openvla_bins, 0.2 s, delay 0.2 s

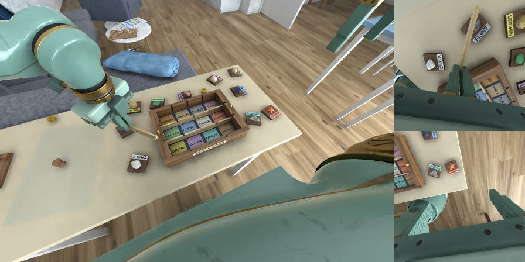R 338 -197 279, 0 50 86, 92 -35 20, 110. L -202 -17 375, -1 51 86, 37 -80 48, 4. Base. Camera 1227, 0 -50 -86

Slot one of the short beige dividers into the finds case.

128 128 128 128 128 128 255 164 121 135 128 153 171 1 128 128 128
